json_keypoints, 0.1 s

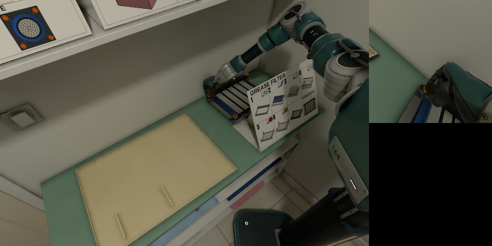R 363 -621 905, 0 0 -100, 70 -72 0, 10, tips 10 28 125, 16 63 126, 6 44 70, -10 41 63, -21 40 57. Base. Camera 416 225 1649, 8 -65 -76, -100 -4 -7
{"arm": {"points": [363.7, -621.2, 1025.2, 353.0, -610.1, 905.3, 374.0, -631.6, 905.2], "thumb": [10.3, 28.5, 124.7], "index": [16.0, 63.0, 125.9], "middle": [6.2, 44.2, 70.2], "ring": [-9.5, 41.1, 62.7], "little": [-20.8, 40.3, 56.7]}, "base": [0.0, 0.0, 0.000]}

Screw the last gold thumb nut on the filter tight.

{"arm": {"points": [363.3, -621.2, 1025.6, 351.8, -609.3, 905.7, 374.2, -632.4, 905.6], "thumb": [15.4, 25.9, 124.8], "index": [15.0, 67.5, 125.9], "middle": [6.2, 44.2, 70.3], "ring": [-9.5, 41.1, 62.4], "little": [-20.7, 40.3, 56.8]}, "base": [0.0, 0.1, 0.000]}
